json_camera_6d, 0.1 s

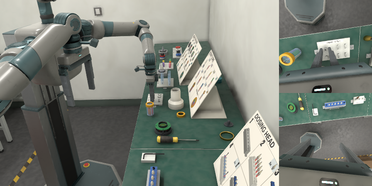R -215 4 959, 8 90 44, -37 44 -82, 128. L 82 34 1623, 8 90 44, 12 -44 89, 24. Base. Camera 780, -9 -90 -44
{"right": {"position": [-0.215, 0.004, 0.959], "rotation": [0.927, 0.091, -0.365, -0.366, 0.436, -0.822], "gripper": 0.128}, "left": {"position": [0.082, 0.034, 1.623], "rotation": [-0.990, 0.024, 0.140, 0.115, -0.444, 0.888], "gripper": 0.024}, "base": [0.000, 0.000, 0.000]}

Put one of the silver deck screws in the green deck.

{"right": {"position": [-0.215, 0.004, 0.959], "rotation": [0.927, 0.091, -0.365, -0.366, 0.437, -0.822], "gripper": 0.128}, "left": {"position": [0.082, 0.035, 1.624], "rotation": [-0.990, 0.024, 0.141, 0.116, -0.444, 0.889], "gripper": 0.000}, "base": [0.000, 0.000, 0.000]}
